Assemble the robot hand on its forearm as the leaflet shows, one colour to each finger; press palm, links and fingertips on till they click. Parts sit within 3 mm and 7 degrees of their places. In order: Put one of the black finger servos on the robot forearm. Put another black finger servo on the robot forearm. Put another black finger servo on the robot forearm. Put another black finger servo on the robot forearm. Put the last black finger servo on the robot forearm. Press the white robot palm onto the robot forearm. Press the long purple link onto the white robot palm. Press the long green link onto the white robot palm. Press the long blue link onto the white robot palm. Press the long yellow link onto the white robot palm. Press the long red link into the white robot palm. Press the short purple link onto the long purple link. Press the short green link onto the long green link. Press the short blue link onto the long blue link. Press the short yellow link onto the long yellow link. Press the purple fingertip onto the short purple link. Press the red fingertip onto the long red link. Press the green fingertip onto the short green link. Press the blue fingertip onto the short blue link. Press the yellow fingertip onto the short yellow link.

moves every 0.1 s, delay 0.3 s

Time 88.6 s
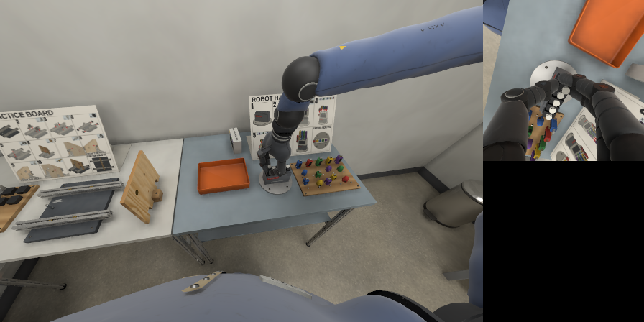C549 R528629352494599510447489584009t500481676i515501674m485523678e635511338

R499503499
R499503499e501501499
R499503499e500500499
Re503503499
R499500499
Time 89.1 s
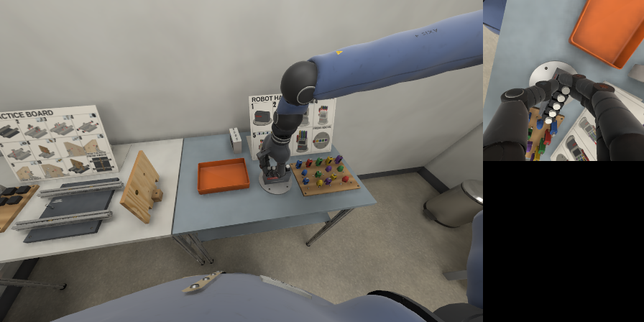C549 R528632352494599510447489584009t500481676i515501674m485523678e635512339

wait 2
Rt500505499m500492498
R499499499t500501500i500499500m500499500
R499498499t500498500i500502500m500501500
Rt500497500i500503500m500503500
Rt500496499i500505500m500503499
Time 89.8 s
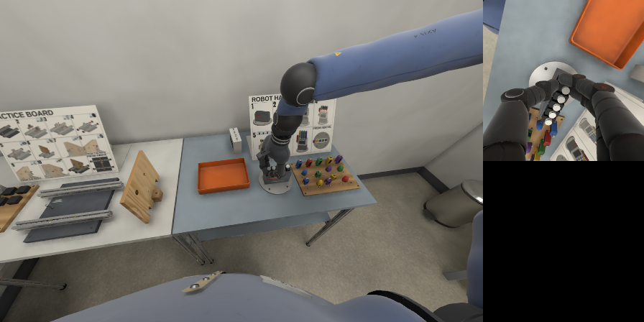C549 R528632352494599510447489584009t500481676i515501674m485523678e635512339

Rt500492500i500515502m500508500
Ri500520503
Rt500496500i500519503m500503500
Rt500499500i500512502m500498499
Ri500507502m500495500
